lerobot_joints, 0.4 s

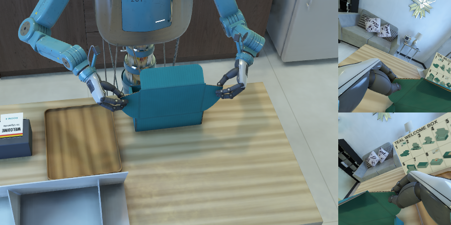R joints 24 41 -22 111 53 -46 79, 539 -163 983, 20 88 -42, 92 -31 -22, 0, tips 15 41 124, 21 51 125, 5 56 125. L joints 23 22 -3 105 55 -64 54, 551 165 982, 13 -90 -42, -95 -24 21, 0, tips 15 -41 124, 19 -52 125, 5 -56 125. Torso joints 325. Base. Camera 1735 -355 2222, -66 19 -73, 23 97 5
{"right_j1.pos": 24.2, "right_j2.pos": 41.1, "right_j3.pos": -21.5, "right_j4.pos": 111.2, "right_j5.pos": 52.5, "right_j6.pos": -46.3, "right_j7.pos": 78.7, "right_grip.pos": 0, "right_thumb_x.pos": 14.6, "right_thumb_y.pos": 41.1, "right_thumb_z.pos": 123.6, "right_index_x.pos": 20.8, "right_index_y.pos": 51.1, "right_index_z.pos": 124.8, "right_middle_x.pos": 4.7, "right_middle_y.pos": 55.6, "right_middle_z.pos": 125.2, "left_j1.pos": 23.0, "left_j2.pos": 21.5, "left_j3.pos": -3.0, "left_j4.pos": 104.7, "left_j5.pos": 55.4, "left_j6.pos": -64.1, "left_j7.pos": 54.2, "left_grip.pos": 0, "left_thumb_x.pos": 14.6, "left_thumb_y.pos": -40.8, "left_thumb_z.pos": 123.9, "left_index_x.pos": 19.5, "left_index_y.pos": -51.8, "left_index_z.pos": 124.5, "left_middle_x.pos": 4.8, "left_middle_y.pos": -55.7, "left_middle_z.pos": 125.2, "t1.pos": 324.5, "forward.pos": 0.0, "left.pos": 0.0, "turn_left.pos": 0.0}

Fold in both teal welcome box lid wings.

{"right_j1.pos": 19.4, "right_j2.pos": 36.8, "right_j3.pos": -18.5, "right_j4.pos": 117.7, "right_j5.pos": 36.7, "right_j6.pos": -51.1, "right_j7.pos": 90.9, "right_grip.pos": 0, "right_thumb_x.pos": 20.9, "right_thumb_y.pos": 78.6, "right_thumb_z.pos": 101.4, "right_index_x.pos": 18.8, "right_index_y.pos": 26.5, "right_index_z.pos": 110.2, "right_middle_x.pos": 4.9, "right_middle_y.pos": 42.1, "right_middle_z.pos": 117.7, "left_j1.pos": 18.4, "left_j2.pos": 18.7, "left_j3.pos": -2.2, "left_j4.pos": 111.9, "left_j5.pos": 43.9, "left_j6.pos": -63.1, "left_j7.pos": 63.8, "left_grip.pos": 0, "left_thumb_x.pos": 20.7, "left_thumb_y.pos": -78.1, "left_thumb_z.pos": 101.8, "left_index_x.pos": 19.5, "left_index_y.pos": -28.8, "left_index_z.pos": 111.5, "left_middle_x.pos": 5.0, "left_middle_y.pos": -40.6, "left_middle_z.pos": 117.0, "t1.pos": 324.5, "forward.pos": 0.0, "left.pos": 0.1, "turn_left.pos": 0.0}
